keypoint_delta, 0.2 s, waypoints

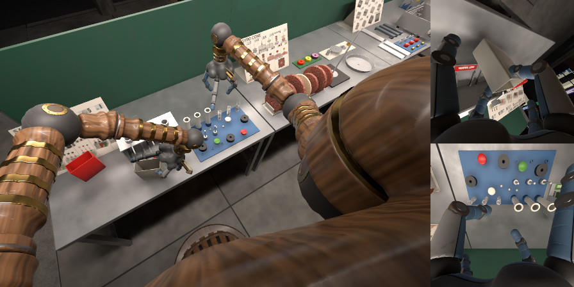R 22 687 738, 0 100 0, -97 0 25, 70, tips 0 -45 179, 145 0 159, 0 44 178, -146 0 157. L -277 820 371, -68 73 -7, 13 3 -99, 51, tips 0 34 178, 117 0 176, 1 -37 178, -116 0 177. Base. Camera 1772, 0 86 51, 100 0 0

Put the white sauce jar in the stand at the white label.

R500500500504499499495499501t500500500i502500499m500500500r500500500 L497500479486497538506498510t500476487i498500501m498535481r500500500 B500500500
